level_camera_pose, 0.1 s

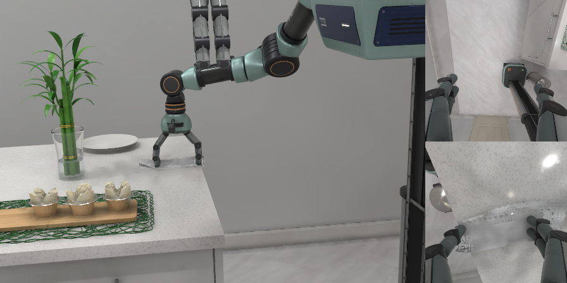R -122 490 1670, -1 100 -1, -100 -1 6, 105, tips 0 -62 145, 12 60 147, -12 62 147. L -11 72 738, 0 100 0, -12 0 99, 126, tips 0 75 145, 12 -74 147, -12 -74 147. Camera 1415, -1 25 97, 100 4 0
R469622667499600499400499506105t500500500i500500500m500500500 L497518435500600500488500599126t500500500i500500500m500500500

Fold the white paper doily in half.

R469624668500600499400500506116t500493499i500508498m500501500
